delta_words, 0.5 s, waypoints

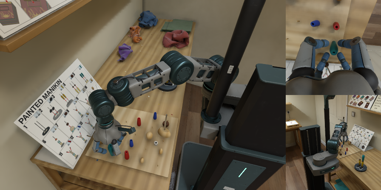R -134 689 420, 0 100 0, -82 0 -58, 44, tips 0 -31 157, 31 0 157, 0 31 158, -31 0 158. Base. Camera 758, 0 68 73, 100 0 0

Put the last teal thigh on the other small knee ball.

R right 0 close 20t500510500i491500500m500490500r510500500 B500500500
